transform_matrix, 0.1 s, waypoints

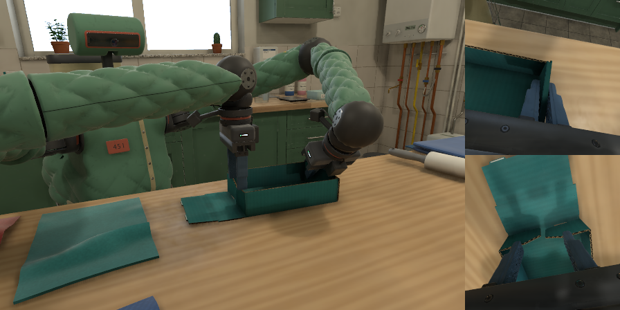R 630 8 61, 1 0 -100, -87 49 -1, 59. L 697 205 35, -62 34 -71, 48 88 0, 10. Base. Camera 1060 -417 295, -69 66 -29, 70 72 -3
right matrix: -0.493 -0.870 0.006 0.630 -0.870 0.493 0.000 0.008 -0.003 -0.006 -1.000 0.061; gripper: 0.059
left matrix: -0.618 0.484 -0.620 0.697 0.345 0.875 0.340 0.205 0.707 -0.004 -0.707 0.035; gripper: 0.010
base: 0.000 0.000 0.000

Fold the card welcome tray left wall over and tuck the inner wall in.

right matrix: -0.494 -0.869 0.002 0.630 -0.869 0.494 -0.001 0.009 0.000 -0.002 -1.000 0.054; gripper: 0.060
left matrix: -0.596 0.487 -0.639 0.696 0.336 0.874 0.352 0.206 0.729 -0.005 -0.684 0.014; gripper: 0.000
base: 0.000 0.000 -0.001
